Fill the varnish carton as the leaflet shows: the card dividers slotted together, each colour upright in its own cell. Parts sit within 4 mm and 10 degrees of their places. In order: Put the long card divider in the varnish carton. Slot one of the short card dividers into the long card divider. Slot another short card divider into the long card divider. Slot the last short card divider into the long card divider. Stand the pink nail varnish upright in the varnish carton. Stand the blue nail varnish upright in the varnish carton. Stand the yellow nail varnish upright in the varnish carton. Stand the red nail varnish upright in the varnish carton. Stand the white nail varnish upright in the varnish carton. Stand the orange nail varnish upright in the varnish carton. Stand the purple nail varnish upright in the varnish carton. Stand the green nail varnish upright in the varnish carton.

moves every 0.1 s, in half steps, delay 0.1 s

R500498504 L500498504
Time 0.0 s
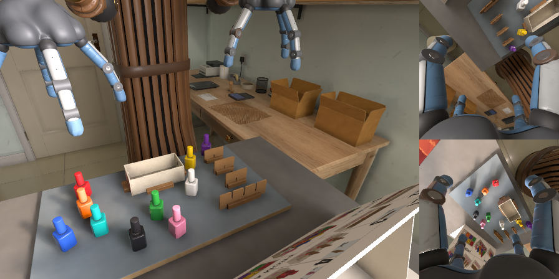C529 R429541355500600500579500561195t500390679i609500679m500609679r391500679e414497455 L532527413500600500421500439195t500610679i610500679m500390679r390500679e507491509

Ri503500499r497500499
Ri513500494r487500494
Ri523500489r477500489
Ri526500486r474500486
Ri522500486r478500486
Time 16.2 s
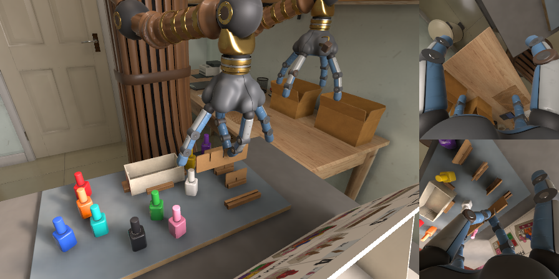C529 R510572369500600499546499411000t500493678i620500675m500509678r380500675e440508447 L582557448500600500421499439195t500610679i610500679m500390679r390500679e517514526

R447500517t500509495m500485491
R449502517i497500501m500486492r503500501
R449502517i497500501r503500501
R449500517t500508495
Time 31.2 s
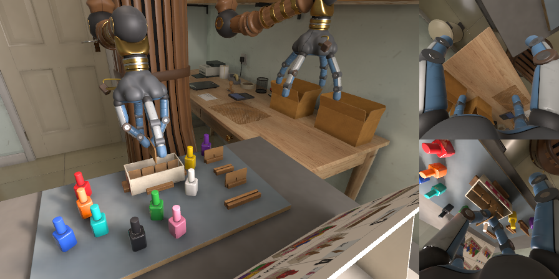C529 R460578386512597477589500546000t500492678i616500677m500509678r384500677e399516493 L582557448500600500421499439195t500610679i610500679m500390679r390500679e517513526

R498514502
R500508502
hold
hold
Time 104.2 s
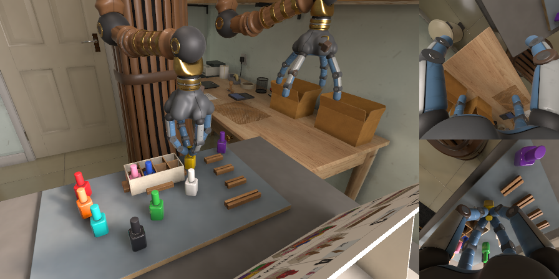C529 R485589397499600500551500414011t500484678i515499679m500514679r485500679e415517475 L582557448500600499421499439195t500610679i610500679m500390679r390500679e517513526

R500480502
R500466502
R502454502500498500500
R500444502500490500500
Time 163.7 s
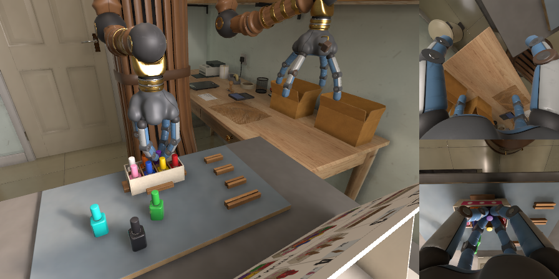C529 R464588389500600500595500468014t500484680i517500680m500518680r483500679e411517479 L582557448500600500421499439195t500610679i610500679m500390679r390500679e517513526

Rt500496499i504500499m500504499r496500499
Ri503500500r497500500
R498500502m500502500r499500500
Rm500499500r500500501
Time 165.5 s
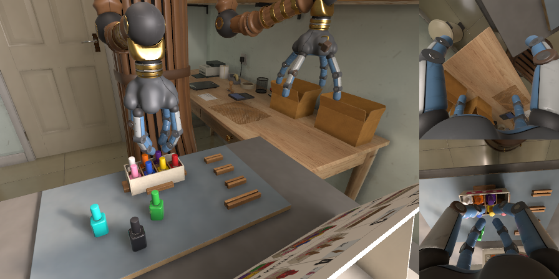C529 R465578382500600500593500462031t500475679i525500678m500525679r475500679e414517474 L582557448500600499421499439195t500610679i610500679m500390679r390500679e517513526

R507496444500518500500
R505496446500520500500
R505498448498520500500
R505498448498520500500
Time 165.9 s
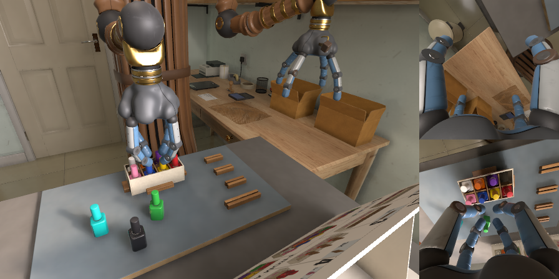C529 R467578369500600500586501449031t500475679i526500678m500525679r475500679e419516463 L582557448500600500421499439195t500610679i610500679m500390679r390500679e517513526

R505498448500520500500
R505498446498518500500
R507498446498516500500
R507500450498512500500
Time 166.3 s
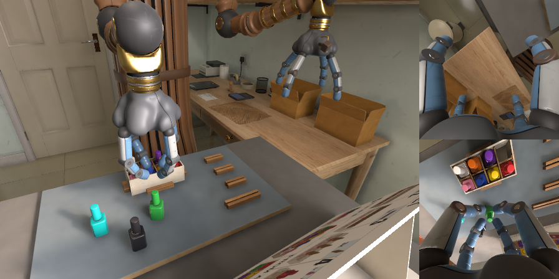C529 R468579357499600500578501437031t500475679i526500678m500525679r475500679e424513453 L582557448500600499421499439195t500610679i610500679m500390679r390500679e517514526

R507504456498508500500
R504510474
R503512490
hold
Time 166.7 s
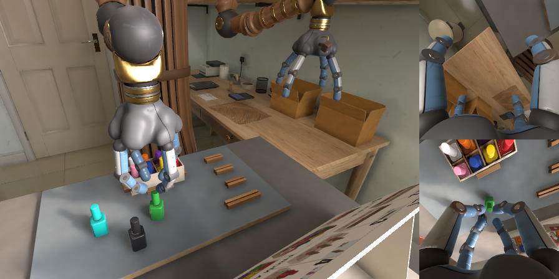C529 R469581348499600500575501433031t500475679i526500678m500525679r475500679e428510445 L582557448500600500421499439195t500610679i610500679m500390679r390500679e517514526

hold
hold
R500500502500502500500
hold
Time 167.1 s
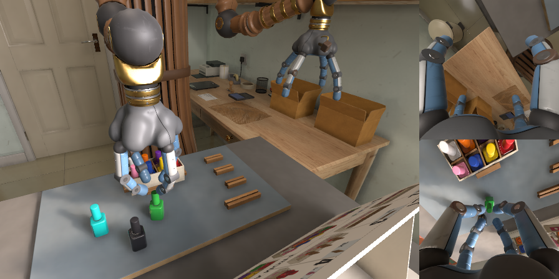C529 R470581348499600500574500433031t500475679i526500678m500525679r475500679e428510445 L582557448500600500421499439195t500610679i610500679m500390679r390500679e517514526

R500498502
hold
R500504504
R500510504
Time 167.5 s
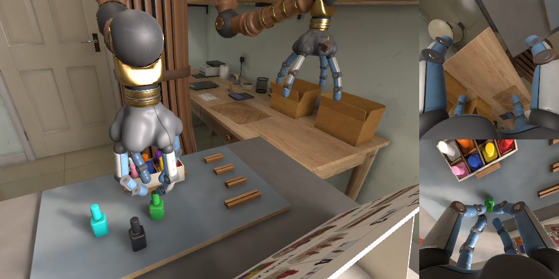C529 R470581348499600500574500433031t500475679i526500678m500525679r475500679e428510445 L582557448500600500421499439195t500610679i610500679m500390679r390500679e517514526

R500514502
R500516502
R500518502
R500518502
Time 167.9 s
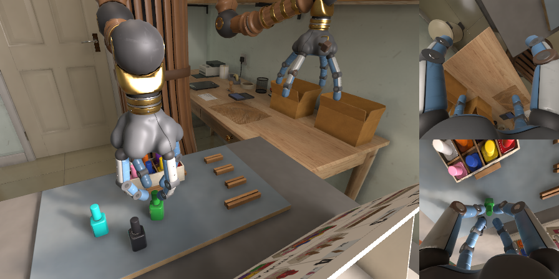C529 R470585348499600500574500433031t500475679i526500678m500525679r475500679e428510445 L582557448500600500421499439195t500610679i610500679m500390679r390500679e517514526

R500516504
R500512504
hold
hold
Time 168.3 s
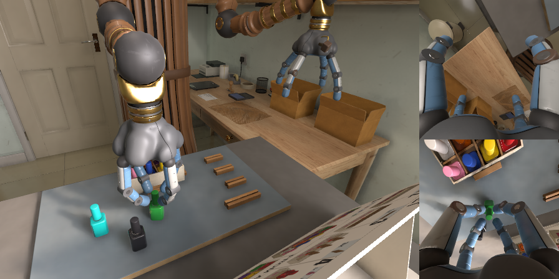C529 R470589348499600500574500433031t500475679i526500678m500525679r475500679e428510445 L582557448500600500421499439195t500610679i610500679m500390679r390500679e517514526

Rt500503500i498500500m500497499r503500500
Rt500505500i496500500m500494499r505500500
Rm500495500
Rt500505500i496500500m500495500r505500500
Rt500505500i496500500m500495500r505500500
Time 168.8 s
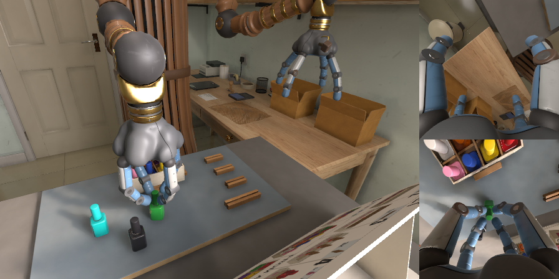C529 R470589348499600500574500433023t500479679i523500679m500521679r478500679e428510445 L582557448500600500421499439195t500610679i610500679m500390679r390500679e517514526

Rt500505500i496500500m500495500r505500500
Rt500505500i495500500m500495500r506500500
Rt500503500i495500500m500495500r506500500
Rt500500499i495500500m500500499r501500499
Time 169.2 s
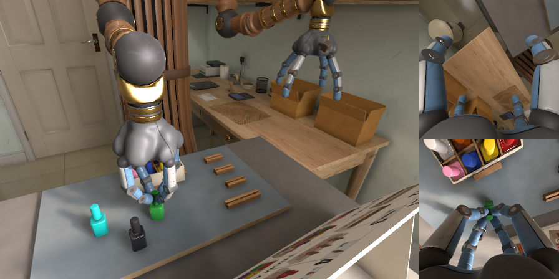C529 R470589348499600500574500433013t500484679i518500679m500517679r483500679e428510445 L582557448500600500421499439195t500610679i610500679m500390679r390500679e517514526

Rt500502499i499500500m500497499r503500499
Rt500506497i494500497m500492496r509500496
Rt500510496i490500494m500486494r514500493
hold
hold
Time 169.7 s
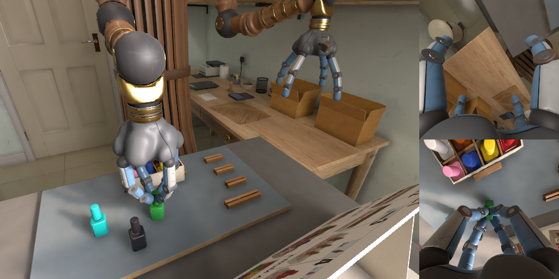C529 R470589348499600500574500433011t500485679i516499679m501515680r485500680e428510445 L582557448500600500421499439195t500610679i610500679m500390679r390500679e517514526

Rm499488493
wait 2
R500492502
R500484502
R500470502
R500458502
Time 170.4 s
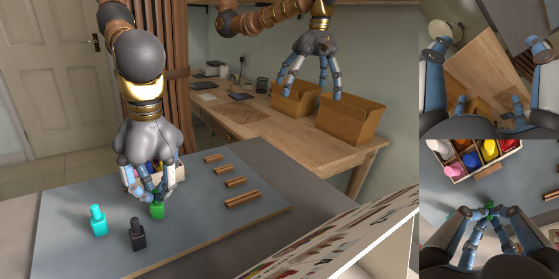C529 R470587348499600500574500433011t500485679i516499679m501516679r485500680e428510445 L582557448500600500421499439195t500610679i610500679m500390679r390500679e517514526

R500448504
R500440504500498500500t500509495i488500493m499487493r514500492
R498438504500494500500i489500494r513500493
R498440506500490500500t500510495i488500493m499486493r514500492
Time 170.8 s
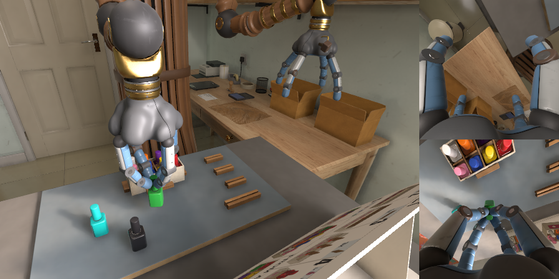C529 R470577349500600499574500433011t500485679i516499679m501516679r485500680e428511445 L582557448500600500421499439195t500610679i610500679m500390679r390500679e517514526

R499448520502486500500t500511494i486500492m499484491r516500491
R500462536502484500500i486500491r517500490
R501480550500484500500
R500494560500482500500
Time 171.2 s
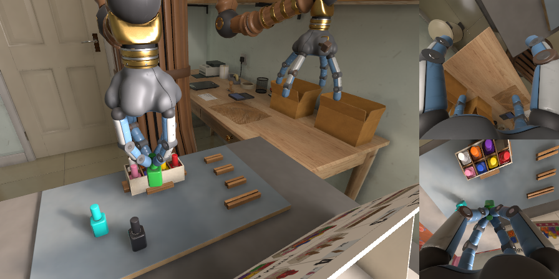C529 R470566353500600499581500441010t500486679i516500679m501516679r485500680e427511448 L582557448500600500421499439195t500610679i610500679m500390679r390500679e517514526

R502498562502482502500i486500492
R504498560502484502500
R504498560500484500500
R502500562500482500500
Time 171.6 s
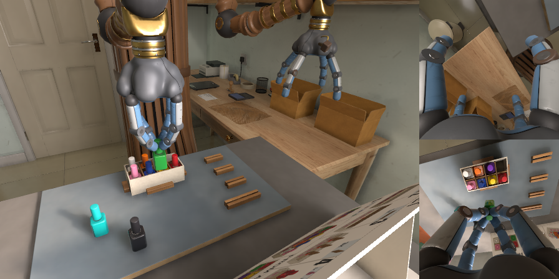C529 R470565366499600499588500452010t500486679i516500678m501516679r485500680e423514457 L582557448500600500421499439195t500610679i610500679m500390679r390500679e517513526

R502500562502484500500t500508496i490500495m498488494r512499494
R502500562502486500500
R502500562502486500500t500508495m498487493r513499493
R502502560502488500500m499488493r512499493
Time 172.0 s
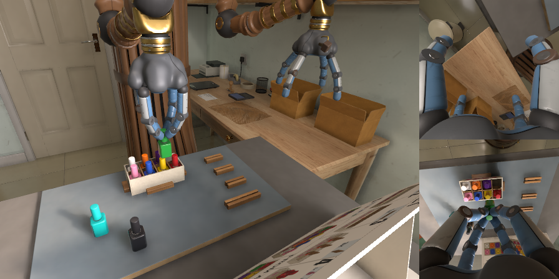C529 R471565379500600499593500463011t500485679i516500679m500516680r485500680e418516467 L582557448500600500421499439195t500610679i610500679m500390679r390500679e517513526

R503512556500492500500t500509495i489500494m499486492r514500492
R503522548500494500500t500510495i487500493m499485492r515500491
R500530530t500508496i490500495m498488494r512500494
R499534512
